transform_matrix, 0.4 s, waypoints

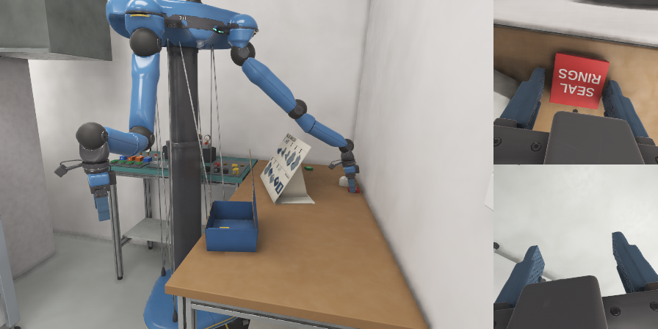R 407 -447 143, -4 3 -100, 100 0 -4, 80. L 364 729 17, 17 16 -97, 69 -72 0, 69. Base. Camera 1324 -518 507, -82 51 -25, 52 85 3
right matrix: 0.000 0.999 -0.043 0.407 1.000 0.002 0.031 -0.447 0.031 -0.043 -0.999 0.143; gripper: 0.080
left matrix: 0.701 0.693 0.169 0.364 0.673 -0.721 0.164 0.729 0.236 -0.001 -0.972 0.017; gripper: 0.069
base: 0.000 0.000 0.000

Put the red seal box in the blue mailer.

right matrix: 0.000 0.999 -0.042 0.408 1.000 0.001 0.031 -0.447 0.031 -0.042 -0.999 0.143
left matrix: 0.703 0.691 0.169 0.363 0.671 -0.723 0.163 0.729 0.235 -0.001 -0.972 0.018; gripper: 0.059
